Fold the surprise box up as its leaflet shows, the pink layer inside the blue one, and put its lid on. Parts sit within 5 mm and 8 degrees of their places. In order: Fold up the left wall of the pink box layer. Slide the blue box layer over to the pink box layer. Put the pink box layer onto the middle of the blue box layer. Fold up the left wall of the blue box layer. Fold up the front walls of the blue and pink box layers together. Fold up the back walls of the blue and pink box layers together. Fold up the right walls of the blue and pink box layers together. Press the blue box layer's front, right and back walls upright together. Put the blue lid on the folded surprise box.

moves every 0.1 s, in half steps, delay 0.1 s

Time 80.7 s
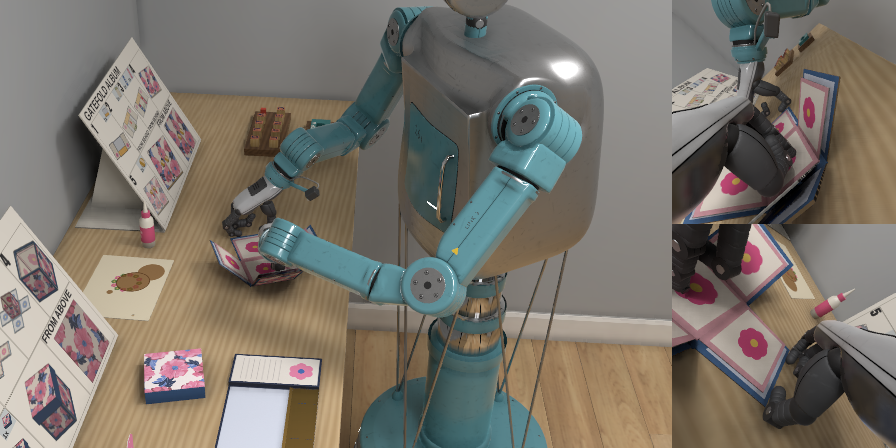C533 R465762646494599509405497468021t515522606i517572607m506544574e525728714 L479757614492596527525528407000t521456580i517451625m506456575e548717544

R504490491
R504478491t503499500 Li499494501
R505466487t504499500 Li499493501
R506458481 Li499492501
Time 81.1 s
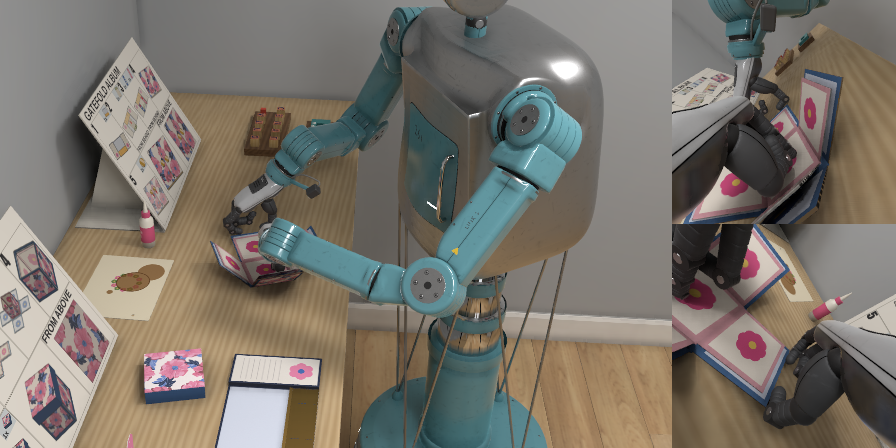C533 R465759645493599509405497468022t514521606i517573608m506544574e524728713 L479757613492596527525528407000t521456580i517453624m506456575e548717544

R510454469 Li498492502
R511456466t505499501 Li498491502
R505478487493500496500 Li498489502
R492508519483500492500 Li498489502
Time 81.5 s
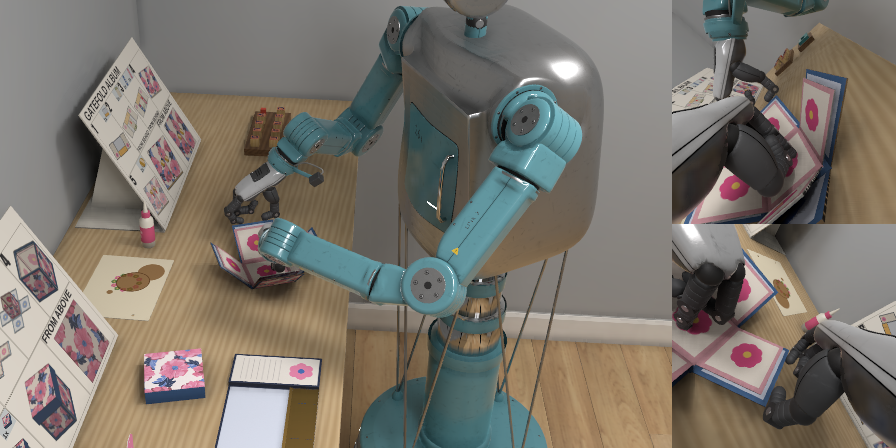C533 R467750641493599508405496468022t515521606i517573608m506544574e521729708 L479757613492596527525528407000t521456580i517452625m506456575e548717544

R488532536481500492500t505499501
R489544534481500494500t501500500 L502512500i498490502
R494546521483500494500t498501500
R498540510485500495500
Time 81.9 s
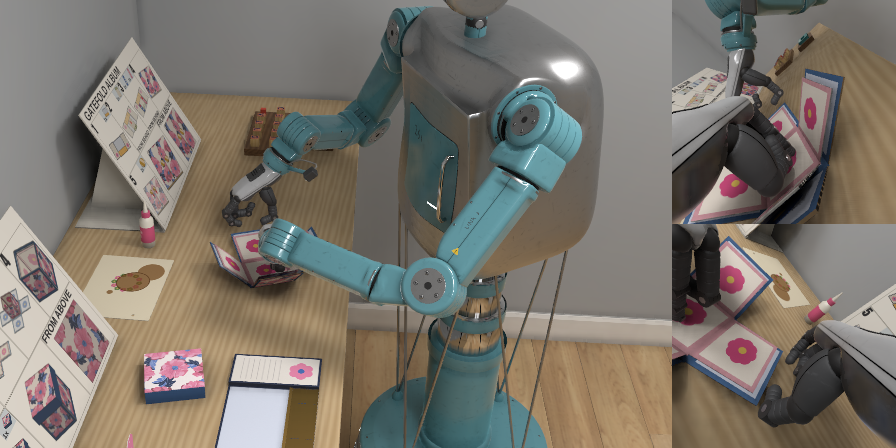C533 R465756646499600495405497468023t519520607i517573608m506544574e525727716 L479757613492596527525528407000t521456580i516448626m506456575e548717544

R499526504490500498500e513494517 Li499494501
Rt499500500
Li499495501
hold
